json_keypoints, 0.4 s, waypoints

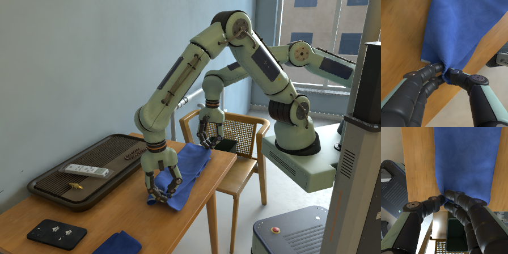R 253 471 804, -2 7 -100, 72 69 3, 0, tips 0 -9 177, 15 9 178, -15 9 178. L -29 744 808, 3 -7 -100, -4 -100 6, 0, tips 0 12 177, 15 -9 179, -15 -5 179. Camera -782 873 1384, 87 -26 -41, -30 -95 -4
{"right": {"points": [254.9, 463.2, 923.8, 245.3, 464.1, 803.7, 259.7, 477.9, 804.3], "thumb": [0.0, -8.5, 177.4], "index": [15.2, 8.9, 177.9], "middle": [-15.2, 9.3, 178.4]}, "left": {"points": [-32.3, 751.5, 928.1, -29.3, 733.6, 809.1, -28.4, 753.6, 807.8], "thumb": [0.0, 12.2, 177.4], "index": [15.2, -8.6, 179.3], "middle": [-15.2, -5.1, 178.6]}}

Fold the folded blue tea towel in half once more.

{"right": {"points": [256.5, 438.6, 1019.9, 230.1, 461.9, 904.8, 245.6, 474.5, 905.5], "thumb": [0.0, 8.4, 169.4], "index": [15.2, -3.1, 172.7], "middle": [-15.2, -2.7, 173.1]}, "left": {"points": [-64.0, 752.5, 1024.5, -47.6, 733.0, 906.8, -44.8, 752.8, 905.6], "thumb": [0.0, -4.9, 169.1], "index": [15.2, 5.7, 172.8], "middle": [-15.2, 8.3, 172.8]}}
